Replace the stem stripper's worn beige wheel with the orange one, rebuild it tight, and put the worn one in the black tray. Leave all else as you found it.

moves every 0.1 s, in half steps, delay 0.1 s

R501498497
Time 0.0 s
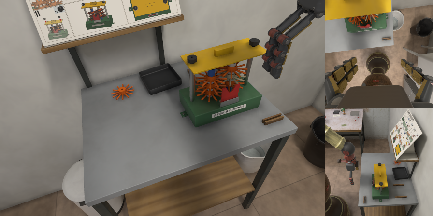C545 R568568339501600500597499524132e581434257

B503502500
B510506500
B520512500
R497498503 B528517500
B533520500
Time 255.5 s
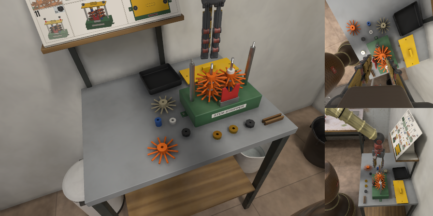C545 R523571375500600501503499600047e552442292

R424536417500486500500
R427546419498486501500
R431554424498486501500
R436562426498484501500
R438570431499484503500
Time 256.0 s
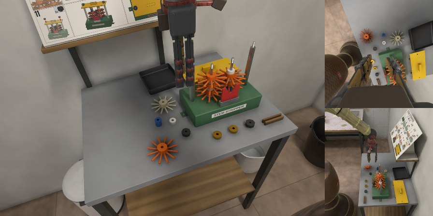C545 R503580355501600501490499600047e543442285

R442576436499486503500
R450586446501486502500
R460594455501486502500
R471602464499486503500
R481602471499486503500
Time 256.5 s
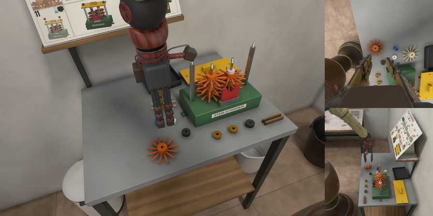C545 R488602340501600501477499597047e530450288

R491590482501488502500
R497570493501492502500
R502538499
R504512499
hold
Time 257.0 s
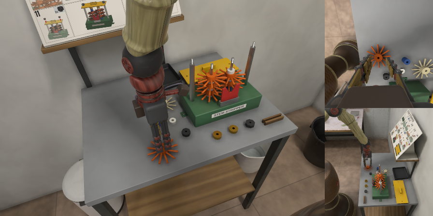C545 R485622336501600500469500595047e520462296

hold
R502516499
R504532499
R503538497
R502526499
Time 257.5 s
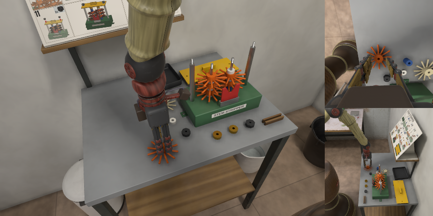C545 R485626336500600501469499595047e519465297

R501512497
hold
R503496497
hold
hold
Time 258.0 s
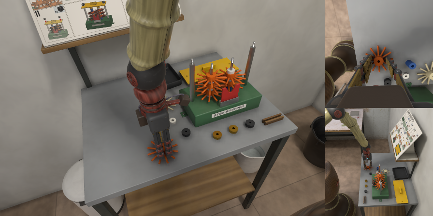C545 R485630336500600501469499595047e518467299

hold
R502498499500500500473
Re493500511
hold
R504496499
hold
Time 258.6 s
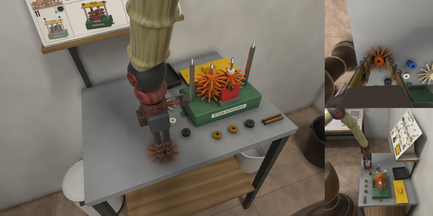C545 R485630336500600501469499595047e517467299

hold
hold
hold
hold
hold
hold
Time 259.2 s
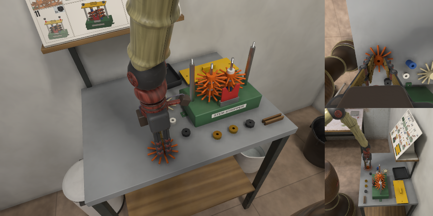C545 R485630336500600501469499595030e518467299

hold
hold
hold
R502486499
R502470499
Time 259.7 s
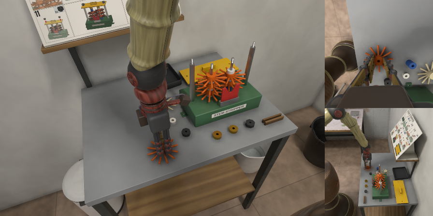C545 R485630336500600501469499595029e518467299

R502458499
R505458496
R503468497
R504482499
hold
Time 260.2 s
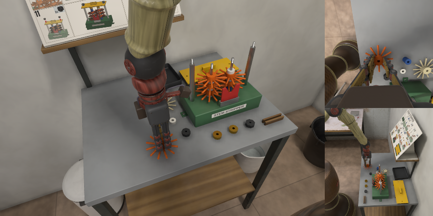C545 R486622336500600501469499595029e521461296

hold
hold
R504468499
R506436500
R508406505
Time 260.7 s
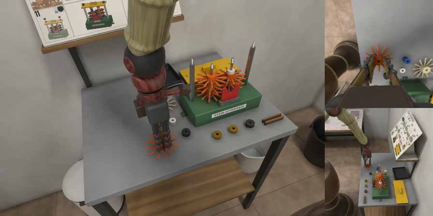C545 R486620336500600501469500595029e522460295

R514398508
R521392516
R529394521
R541398529
R549404539
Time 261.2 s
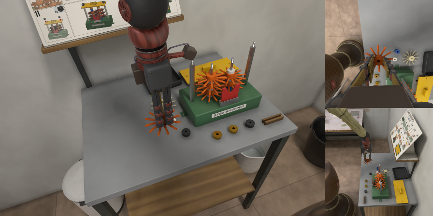C545 R490595339500600501469499595029e534446285

R559416548
R565426554
R571436559
R577446563
R583458567
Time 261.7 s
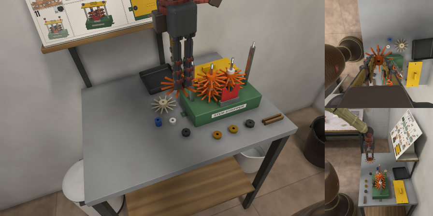C545 R504575352499600501469499595029e546438281

R588468569
R589476571
R589484571
R589492571
R587500568
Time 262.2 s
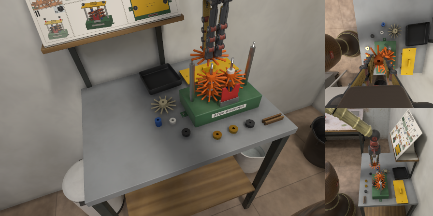C545 R526567370499600500469500595029e554439286

R584514565
R576528561
R556544545
R533552526
R514546508
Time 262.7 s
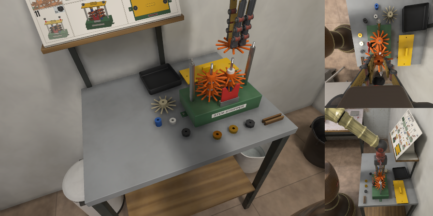C545 R545572386499600500469500595029e560444298

R504530499
R500514496
hold
hold
hold
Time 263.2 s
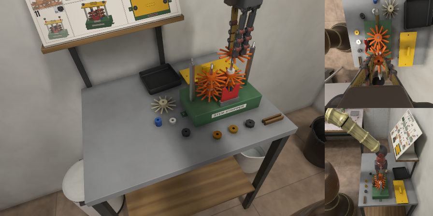C545 R547580387500600501469499595029e560447302

R500500500
R501502502500502500500
R501504502500514500500
R502504499501530502500
R503504497501538502500
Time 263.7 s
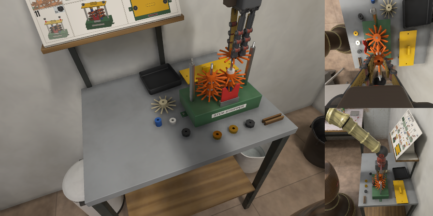C545 R546581387500600501476499597029e560448303

R503504497500538500500
R504506499500538500500
R502506499500536500500
R502506499500524500500
hold
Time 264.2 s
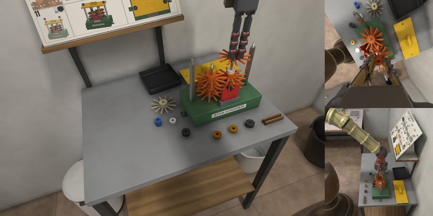C545 R547583387500600501509499600029e560449304

hold
hold
R504514499
R504530499
R504540499
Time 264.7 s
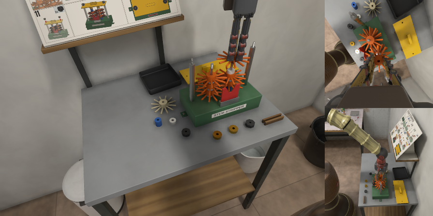C545 R547585387500600500510500599029e560450305

R502538499
R502528499
R502520499
hold
hold
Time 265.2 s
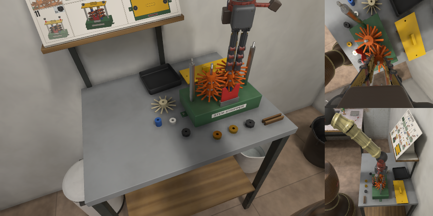C545 R547594387500600500510500599029e559453309

hold
R502498499502500499518
hold
hold
hold
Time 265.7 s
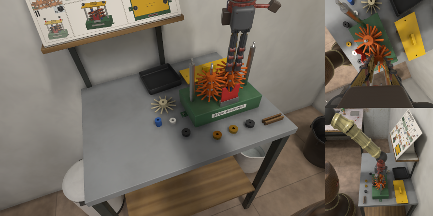C545 R546594387501600501510499599029e559454309

hold
hold
hold
hold
hold
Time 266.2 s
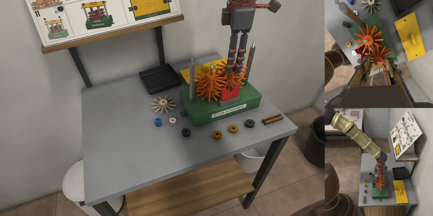C545 R547594387501600501510499599047e559454309

hold
R504472499
R504446499
R502424499500496500500
R495424493498490501503
R477428489500484500503
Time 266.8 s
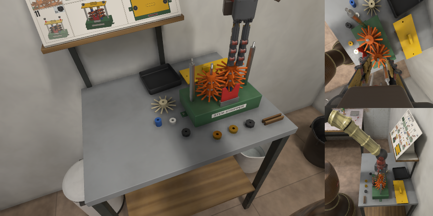C545 R547585387501600501509499600047e560450304

R457440482500480500496
R430464473500476500500
R411488467498472501493
R400512463498470501500
R398526461500470500489
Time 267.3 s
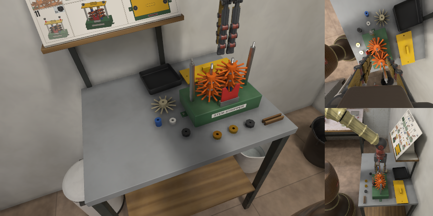C545 R533574382500600501490499600050e555444297

R402536460500472500500
R404540459499476503500
R407546462499486503500
R410550465
R415558466
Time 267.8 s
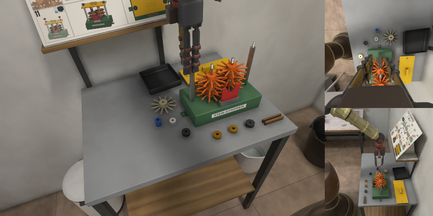C545 R507583373501600501469500595039e542448297

R422566468
R432576472
R443584479
R456594486
R472600487
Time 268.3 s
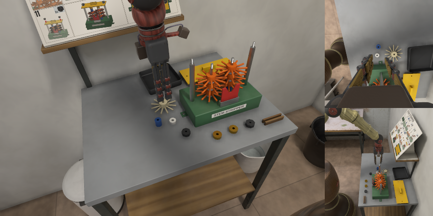C545 R487602366501600500469500595039e528459302

R485584493
R494558496
R502528499
hold
hold
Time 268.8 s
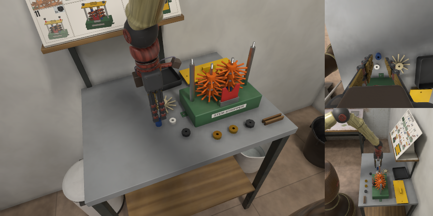C545 R482621364501600500469500595039e521470308

hold
R499520498
R497542497
R498550494
R497534497
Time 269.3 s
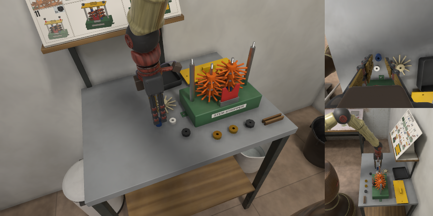C545 R482625364500600500469500595039e520473310

R500516496
hold
hold
hold
R502496499500500500473
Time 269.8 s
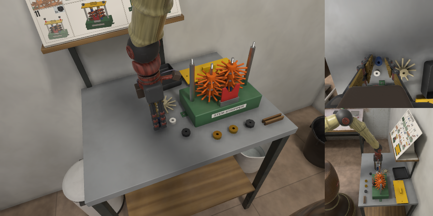C545 R481630364500600501469499595039e519476311

hold
hold
hold
hold
hold
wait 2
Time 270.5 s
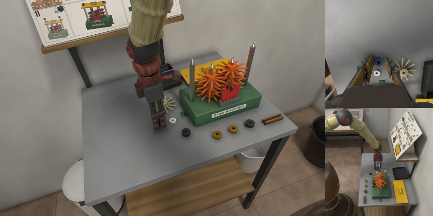C545 R481630364500600501469500595038e519476311

hold
hold
hold
hold
hold
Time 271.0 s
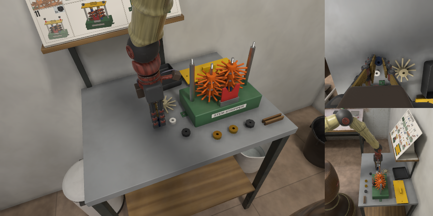C545 R481630364500600501469500595022e519476311

hold
R502494499
R502480499
R502464499
R502456499
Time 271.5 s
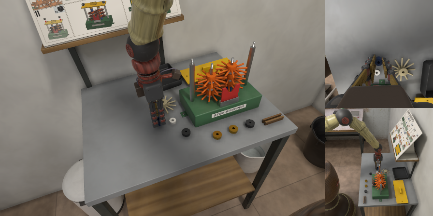C545 R481628364500600501469499595021e519476311

R501462497
R501476497
R501490497500500500500
R502496499
hold
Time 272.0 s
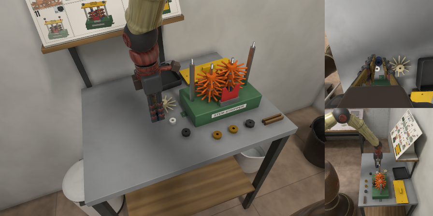C545 R481622364500600501469499595021e520471308

hold
hold
hold
R503496497
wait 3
R502466499
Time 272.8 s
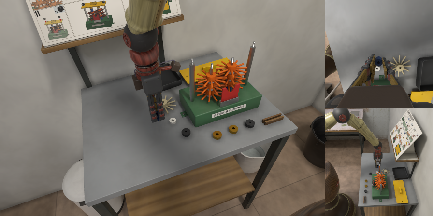C545 R481622364500600501469499595021e521471308

R504436500
R510404503
R520394501
R528388507
R537392512
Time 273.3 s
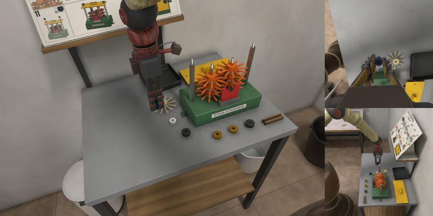C545 R483606364500600502469498595021e526461302

R548396518
R557402521
R569410525
R578420531
R589432533
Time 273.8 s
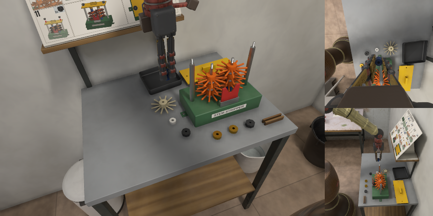C545 R495581369499600501469499595021e538448294

R594440535
R601452535
R598466534
R583494528
R564522523
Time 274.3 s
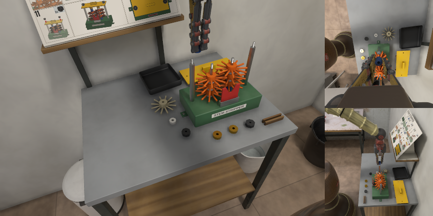C545 R519567378499600501469499595021e551443292

R542550514
R524564508
R511554502
R504532499
R503510497
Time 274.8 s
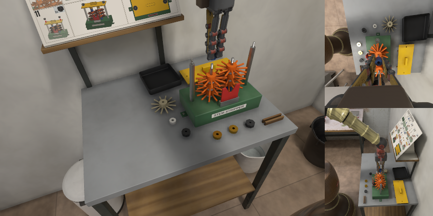C545 R528579382500600500469500595021e552447299

hold
hold
hold
R502498499
hold
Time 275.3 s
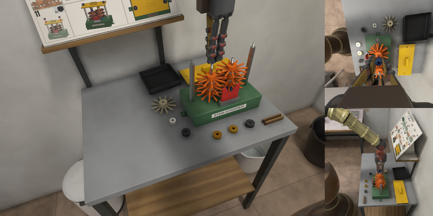C545 R528581381500600501469499595021e552448300

R501498497
R501498497
hold
hold
R504502499500516500500
R504506499500530500500
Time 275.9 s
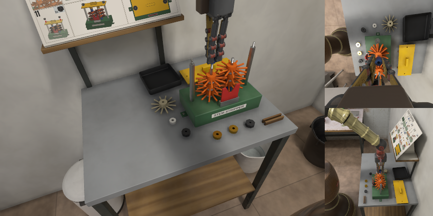C545 R528581381500600501470499595021e552448300

R504508499500538500500
R504506500501538502500
R504506500501540502500
R504506499500536500500
R502504499500522500500
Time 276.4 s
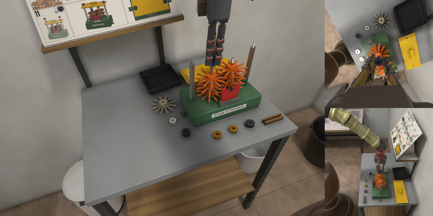C545 R529584381500600501504499600021e552449301

R502500499500508500500
Re496496512
hold
hold
R503520497
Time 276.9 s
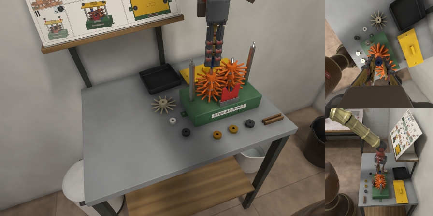C545 R529584382500600501510499599021e552449302

R502542495
R501546497
R502530499
R501512497
hold
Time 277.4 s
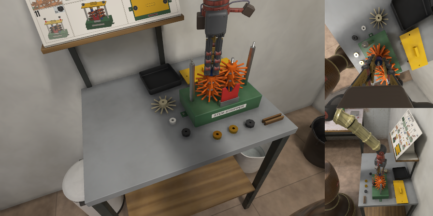C545 R529593381500600500510500600021e551452306

hold
hold
R503500497500502500518
hold
hold
hold
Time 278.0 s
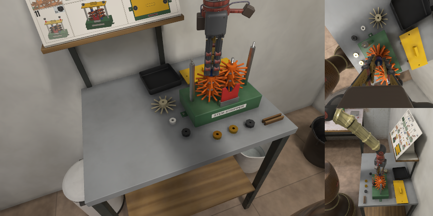C545 R529593381501600501511499599022e551452305

hold
hold
hold
R502496499
hold
hold
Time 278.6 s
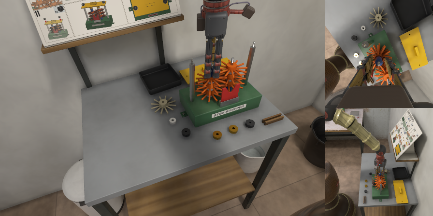C545 R529593381500600501511499599039e551452306

hold
R503470497
R503442497
R497422497
R488424490
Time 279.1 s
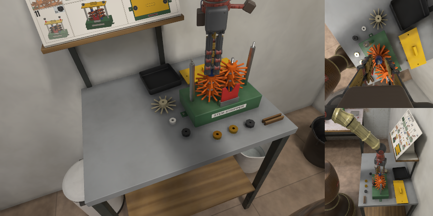C545 R529588381500600501511499599039e551450303

R457430478500502500500
R428442461498504501500
R407466452498504501500
R405492452500504500500
R416532459500504500500
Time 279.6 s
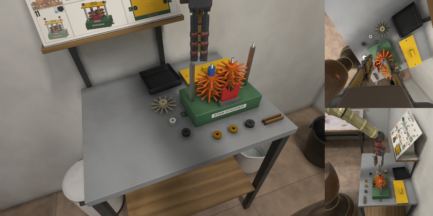C545 R515573374500600501513499599039e548443293

R429564465498504501500
R449594472499504503500
R464608479499504503500
R480616486501504502500
R486618492501504502500
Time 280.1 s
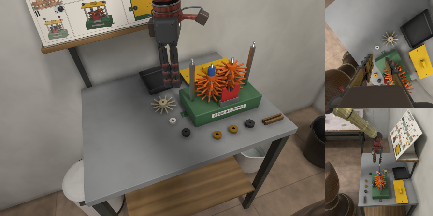C545 R498591366501600500517499599039e537451297

R492618495501504502500
R494614496501504502500
R497594497503504501500
R501570497
R502536499
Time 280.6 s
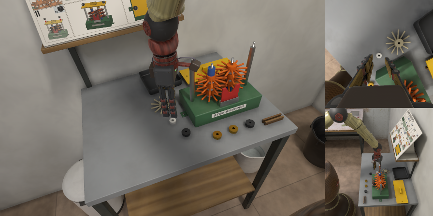C545 R495620365501600500520500598039e528467309

R506512498501500502500
hold
hold
R502514499
R502530499
